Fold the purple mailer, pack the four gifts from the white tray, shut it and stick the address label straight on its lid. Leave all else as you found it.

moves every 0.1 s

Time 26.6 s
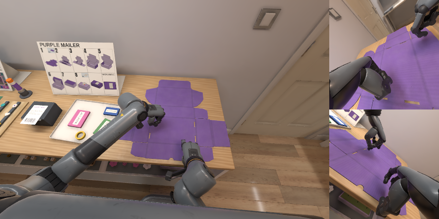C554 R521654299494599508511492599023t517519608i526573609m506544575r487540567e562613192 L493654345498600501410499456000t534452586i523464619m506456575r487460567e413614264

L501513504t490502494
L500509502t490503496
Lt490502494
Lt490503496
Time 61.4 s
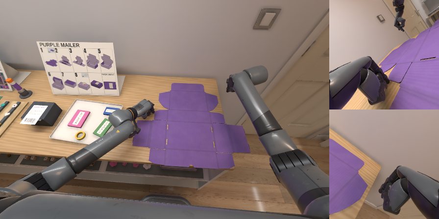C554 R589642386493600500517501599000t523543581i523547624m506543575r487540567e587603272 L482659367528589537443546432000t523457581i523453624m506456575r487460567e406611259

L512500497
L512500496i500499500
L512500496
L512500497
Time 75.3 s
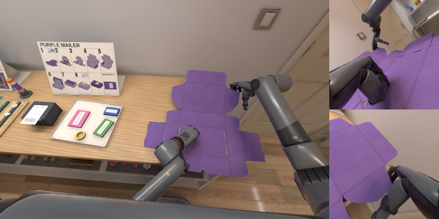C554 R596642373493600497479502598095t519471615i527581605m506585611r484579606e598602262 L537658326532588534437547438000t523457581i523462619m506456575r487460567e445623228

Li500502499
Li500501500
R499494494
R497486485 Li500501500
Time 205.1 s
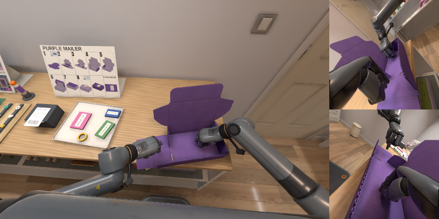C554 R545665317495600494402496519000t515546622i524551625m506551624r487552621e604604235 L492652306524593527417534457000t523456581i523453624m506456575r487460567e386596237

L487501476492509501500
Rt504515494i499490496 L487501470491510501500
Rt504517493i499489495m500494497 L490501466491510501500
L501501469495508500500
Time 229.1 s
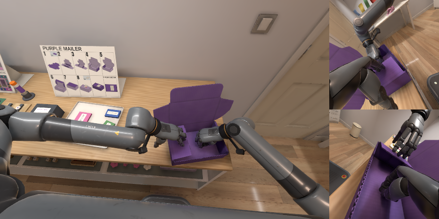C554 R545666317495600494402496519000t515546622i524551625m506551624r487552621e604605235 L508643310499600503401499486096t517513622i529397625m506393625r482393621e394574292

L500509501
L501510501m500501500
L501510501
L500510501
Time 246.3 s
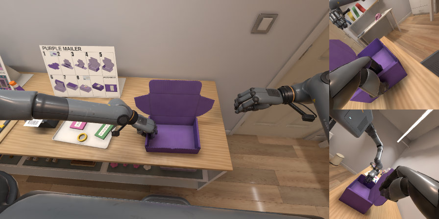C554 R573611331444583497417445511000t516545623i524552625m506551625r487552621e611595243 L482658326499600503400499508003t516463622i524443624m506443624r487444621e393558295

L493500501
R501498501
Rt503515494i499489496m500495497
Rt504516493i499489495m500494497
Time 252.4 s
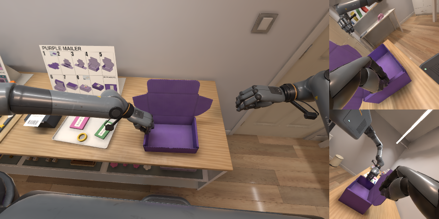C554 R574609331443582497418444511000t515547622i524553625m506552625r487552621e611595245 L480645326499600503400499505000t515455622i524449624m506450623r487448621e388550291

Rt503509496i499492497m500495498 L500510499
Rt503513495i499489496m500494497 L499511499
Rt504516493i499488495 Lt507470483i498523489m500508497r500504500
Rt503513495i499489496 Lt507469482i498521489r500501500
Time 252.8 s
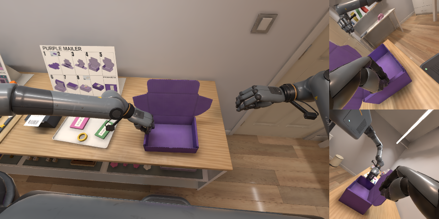C554 R574609331443582497418444511000t515546622i524552625m506552625r487552621e611595245 L481646327499600504400499505000t515455622i524450625m506451622r487450621e388551292

Rt503511495i499491496m500495497
Lr500498500
Rt503512495
Rt504519491i499486494m500493496
Rt505521490i499485493m500492496
hold
Rt505520491
Ri499486494
Rt504519491
Rt504516493i499488495m500493496
Rt504514494i499488495m500493497
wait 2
Rt503513495i499489496m500494497
Rt503512495i499490496
Rt503511496m500495497
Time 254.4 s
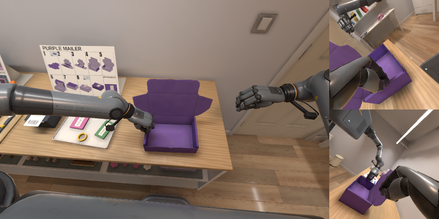C554 R574609331443582497418444511000t515546622i524553625m506552625r487552621e611595245 L481645326499600504400499505000t515455622i524450624m506451622r487448621e388551292

Rt503509497i499492497
Rt503510496i499491496
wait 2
Rt503513495i499489496m500494497
Rt504515494
Rt503514494
Rt503509496i499491496m500495497
Rt503509497i499492497m500495498
Rt503511495i499491496m500495497
Rt503514494i499489495m500494497
Rt503512495i499490496m500495497
Rt504517493i499487495m500493497
hold
Rt504514494i499488495m500494497
Rt503507498i499492497m500495498
hold
Ri499493497m500496498
Rt502503499i500495498m500497498
Rt502502499
Rt502505498i499493498
Rt502510496i499491497m500496498
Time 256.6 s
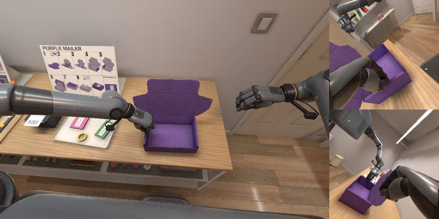C554 R574609331443582497418444511000t516545623i524553625m506552625r487552621e611595245 L481645326499600504400499505000t515455622i524450624m506451622r487448621e388551292

Rt503511495i499490496m500495497 L498498500e501496501
Rt503509497i499492497m500496498 L498482499
Rt503512495i499490496m500495497 L500479500m500509495
Rt503514494i499489495m500494497 L500488499
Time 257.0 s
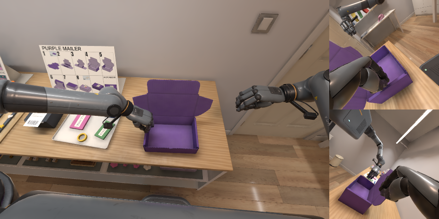C554 R574609331443582497418444511000t516546622i524553625m506552625r487552621e611595244 L480640326499600503400499504000t515454622i524450624m506449624r487448621e387547289

Rt503512495i499490496m500495497
Rt503514494i499489495m500494497
Rt504515494i499488495 L500500501
hold
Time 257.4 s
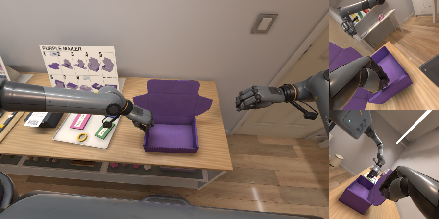C554 R574609331443582497418444511000t515546622i524552625m506552625r487552621e611595245 L480640325499600503400499505000t515454622i524450624m506449624r487448621e387547290

hold
Rt503513495i499489496m500494497
Rt503512495i499490496
Rt503510496i499491496m500495497
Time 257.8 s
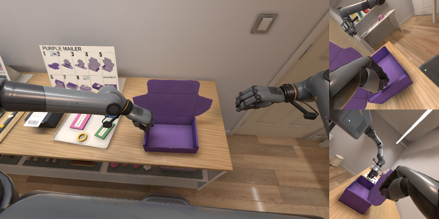C554 R574609331443582497418444511000t515546622i524553625m506552625r487552621e611595245 L480640326499600503400499505000t515454622i524450624m506449624r487448621e387547290

Rt503509497m500495498
Rt503511495i499490496m500495497
Rt503513495i499489496m500494497
hold
Rt503513494
Rt503509496i499491496m500495497
hold
Rt504515494i499488495m500494497
Rt504520491i499485494m500492496
L498500500i498520489
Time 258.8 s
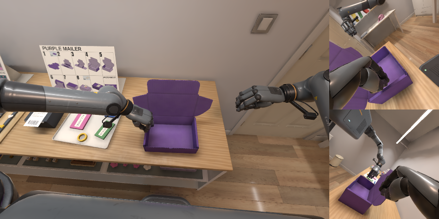C554 R574609331443582497418444511000t515547622i524553625m506552625r487552621e611595245 L480640326499600502400499505000t515454622i524449624m506449624r487448621e387547290

Rt504514494i499488495m500494497 L487495504t504485493i499507497m500497500r499489503
Rt503512495i499489495 L474490508501501500500t501522505i502474504m500469504r497471504
L467486510t501551503i505451501m500450502r496451500
Rt503513495 L465486510501501500500t499551502i504456500
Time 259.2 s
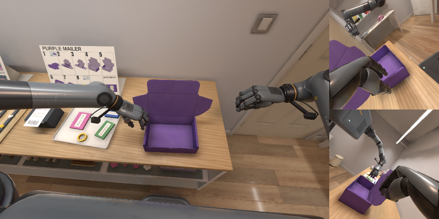C554 R574609331443582497418444511000t515547622i524553625m506552625r487552621e611595245 L469635329499600504400499505057t516486627i527414628m506411628r484410625e383544284

Rt504515494i499488495 L461487511501501500500t501538496i503470496m500478498
L457489512501501500500m500490497r499491497
Rt503512495i499489496 L455490513501501500500m500494498e493489484
Rt503511495i499490496m500494497 L454491513
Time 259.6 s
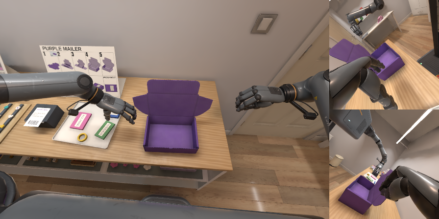C554 R574610331443582497418444511000t515547622i524553625m506552625r487552621e611595245 L451631334500600506400499507096t517511622i529396624m506395625r482395621e379540276

Rt503510496i499490496m500495497 L454491514501501500500
L454491514501502500500
Rt503513494i499489495m500494497 L454490514
Rt504514494i499488495 L454490513500501501500
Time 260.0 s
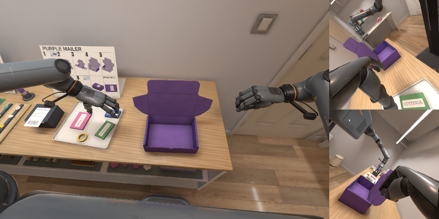C554 R574610331443582497418444511000t515547622i524553625m506552625r487552621e611595245 L431626340500600507400500509096t517512622i529395624m506394624r482394621e377538271

Rt504516493m500493497 L454494514501502501500
Rt504517492i499486494m500492496 L453498515
Rt504516493i499487494m500493496 L453500515500502500500
Rt504515494i499487495 L453500515500502500500e504505511
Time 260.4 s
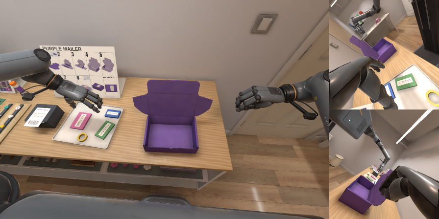C554 R574610331443582497418444511000t515547622i524553625m506552625r487552621e611595245 L411625346501600508401500512096t517512622i529395624m506394624r482394621e377540272

Rt504516493 L453501515501502501500
L452500515501502501500
Rt503511495i499489495m500494497 L452501514
L454500514500501500500
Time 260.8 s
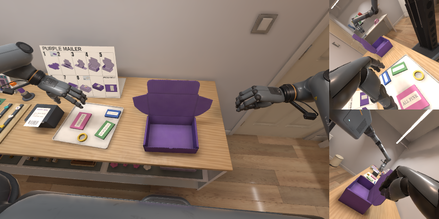C554 R574610331444582497418444511000t515547622i524552625m506552625r487552621e611595245 L391625352501600509401500514096t517512622i529395624m506394624r482394621e380544278

Rt503512495 L470500509
Rt504518492i499486494m500492496 L489501504500501501500
Rt504519491 L499500500
Rt504518492
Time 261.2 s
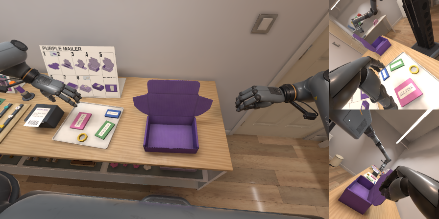C554 R574610331444582497418444511000t515547622i524553625m506552625r487552621e611595244 L386625354501600509401500516096t517512622i529395624m506394624r482394621e382547282

Rt504516493i499487494m500493496
hold
hold
R500503500t504517492i499486494m500492496e499505499 L500504500e501501501
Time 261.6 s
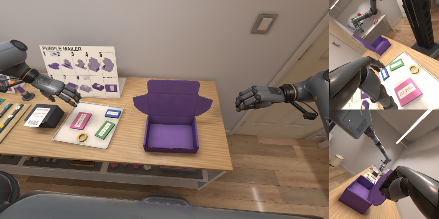C554 R574610331444582497418444511000t515547622i524553625m506552625r487552621e611595245 L385625354501600509401499516096t517512622i529395624m506394624r482394621e382547282

R500510500t504518492e499512499 L500510500e501507501
R500518500e500518499 L500517500e500516500
R500524500t504517492e500522499 L500523501e500522500
R500526500t504514494i499487495m500493497e499524499 L500527501e500524500
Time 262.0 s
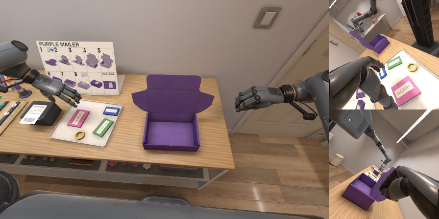C554 R574611331443582497418444511000t515548622i524553625m506553625r487552621e610594245 L385626354500600509401499516096t517512622i529395624m506394624r482394621e382546283

R500525500e499523499 L500525500e500523500
R500523500t504512495i499488496e500522499 L500522500e500521499
R500521499t503509496i499490496m500494497e500522499 L500520500e499521499
R500520500t503508497i499491496m500495497e500521499 L500521500e499521499
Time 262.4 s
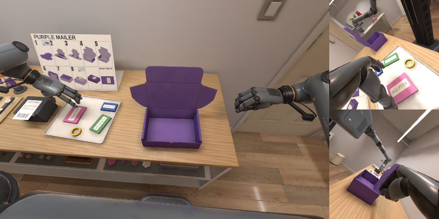C554 R574611331443582497418444511000t515547622i524553625m506552625r487552621e610596245 L385627354500600509401499516096t517512622i529395624m506394624r482394621e382547283

R500520500t503508497e500520499 L500521500e500520499
R500518500t503512495i499490496m500494497e501520499 L500518500e499518499
R500512500t504515494i499488495e502518499 L500512500e499515498
hold
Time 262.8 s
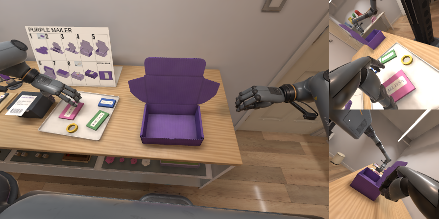C554 R574609331443582497418444511000t515547622i524553625m506552625r487552621e611594244 L385625354500600509401499516096t517512622i529395624m506394624r482394621e382546282

hold
Rt503511495i499489496m500494497
Rt503510496i499490496
hold
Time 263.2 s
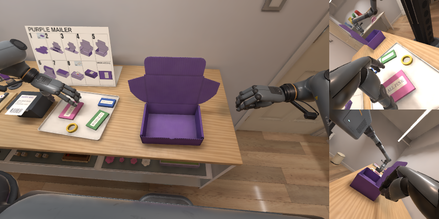C554 R574609331444582497418444511000t515547622i524553625m506552625r487552621e611595245 L385625354500600509401499516096t517512622i529395624m506394624r482394621e382546282

Rt503511496
Rt503512495i499489496
Ri499490496
Rt503510496m500495497
Ri499490496
Rt503511496
Rt503512495i499489496m500494497
hold
Rt503511496i499490496
Rt503510496m500495497
Ri499491496
hold
Rt503512495i499489495m500494497
Rt504514494i499488495m500493497
Rt504515494
Rt504514494i499488495
Rt503512495i499489496m500494497
Rt503510496i499490496
hold
Rt503509496i499490496m500495497
Rt503510496m500494497
Rt503512495i499489496
Rt504514494i499488495m500493497
Rt503513495m500494497
Rt503511496i499490496
hold
Rt503509496i499491496m500495497
Rt503508497i499492497
Rt503510496i499491496
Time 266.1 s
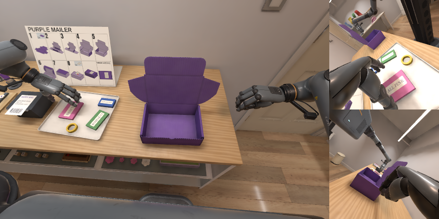C554 R574609331443582497418444511000t515547622i524553625m506552625r487552621e611595245 L385625354500600509401499516096t517512622i529395624m506394624r482394621e382546282

Rt504515494i499488495m500493497
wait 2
Rt503510496i499490496m500495497
Rt503509497i499491497
hold
Rt503509496i499490496
Rt502506498i499492497m500496498
hold
Rt503510496i499491496m500495497
Rt503509497i499492497m500495498
Ri499491497
Rt503510496i499490496m500495497
Rt502505498i499493497m500496498
Rt502504498
Rt503509496i499491496m500495497
Rt503514494i499488495m500494496
Rt504519492i499486494m500493496
Rt504521491i499485494m500492496
Rt504519492m500492496
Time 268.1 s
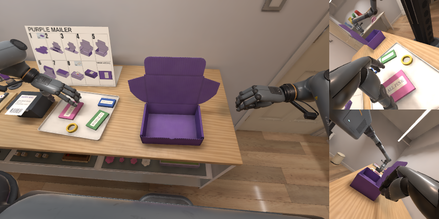C554 R574609331443582497418444511000t515548622i524553625m506553625r487552621e611595245 L385625354500600509401499516096t517512622i529395624m506394624r482394621e382546282

Rt503511496i499489496m500494497
Rt503505498i499492497m500495498
Rt503504498i499493497m500496498
hold
Rt503509496i499491496m500495497 L500506499
Rt504517493i499487495m500493496 L500521498
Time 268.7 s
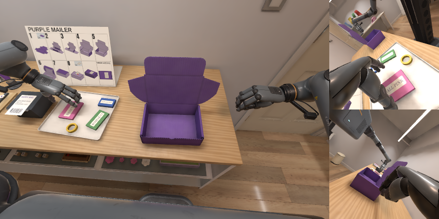C554 R574609331443582497418444511000t516546622i524553625m506552625r487552621e611595245 L385626354500600509401499516096t517512622i529395624m506394624r482394621e382547283

Rt504519491i499485494m500492496 L500532498
L500530500
Rt503513495i499488495m500494497 L500522500
L500514500
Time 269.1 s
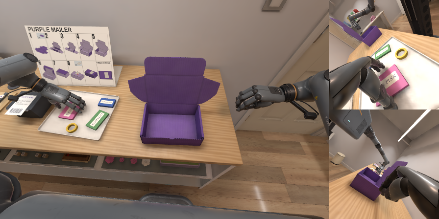C554 R574609331444582497418444511000t515547622i524552625m506552625r487552621e611595244 L386638353501600509401499516096t517512622i529395624m506394624r482394621e384553285

R501500499i499489495 L501507500
Rt503510496i499491496m500495497 L500503500
Rt503509497
Rt503511496i499490496m500494497
Rt503512495i499489496
Rt503511495i499490496
Rt503509496i499490496m500495497
Rt503510496m500494497
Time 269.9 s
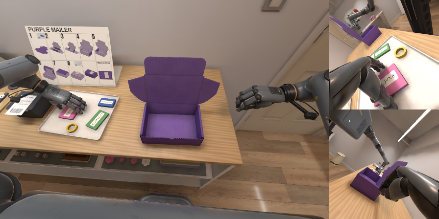C554 R574609331443582497418444511000t515547622i524553625m506553625r487552621e611595245 L385639354501600509401499516096t517512622i529395624m506394624r482394621e385555286

Rt504514494i499488495m500493497
Rt504515494i499487495 Lm500501501
Rt504514494i499488495
Rt503511496i499490496m500494497
Rt503508497i499491496m500495497
hold
Rt503509496
Rt503512495i499489496m500494497
Rt503515494i499488495m500493497
Rt504516493i499487494m500493496
Rt503512495i499489496m500494497
Rt503511496
Rt503512495
Rt503508497i499491496m500495497
Rt503507498i499492497
Rt503508497 Lm500500499
Rt503510496i499490496
Rt502507497i499491497
Rt503508497
Rt503510496i499490496 Lm500500501
Lt500496501i499509501m500507501r501506500
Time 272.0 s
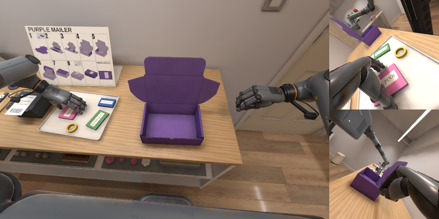C554 R574609331443582497418444511000t515547622i524553625m506552625r487552621e611595245 L385639354501600509401499516096t517512622i529396624m506394624r482395621e385555286

L500501500
Rt503511496i499490496 L500502500i499507501m500506500r501506500
Rt503511495m500494497 Lt500493500i499506500m500506500r501506500
Li499506500m500506500r501506500
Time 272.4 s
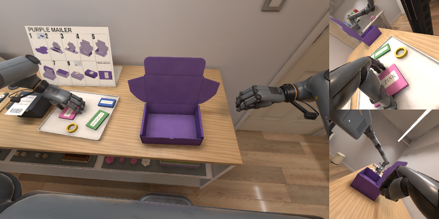C554 R574609331443582497418444511000t515547622i524553625m506552625r487552621e611595245 L386639354501600509401500516085t517505623i528404624m506402624r483404621e384555286

Rt503511496 Lt500494500i499507500m500506500r501506500
Rt504515494i499487495m500493497 Lt500494500i499508500m500506500r501506500
Lt500493501i499508501m500506501r501506500
Rt503509496i499490496m500495497 Lt500493501i499508501m500505501r501506500
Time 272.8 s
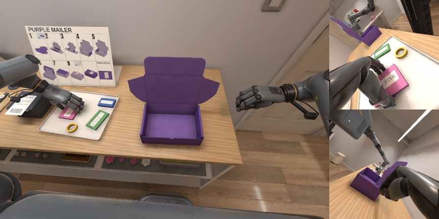C554 R574609331443582497418444511000t515547622i524553625m506552625r487552621e611595245 L386639354501600509401499516074t517499623i528409624m506409625r484411621e384555286

Rt502506498i499492497m500496498 Lt500493500i499508501m500505500r501506500
Lt500499500i499506500m500500499r500500501
Rt503511496i499490496m500495497 Lt500497500i500502500m500500499r500501500
Rt503509497i499492497 Lt500492501i500505501m500501500
Rt503508497m500495498 Lt500486501i499508501m500504501
Rt503508497m500495498 L499502500t500485500m500504500r500502500
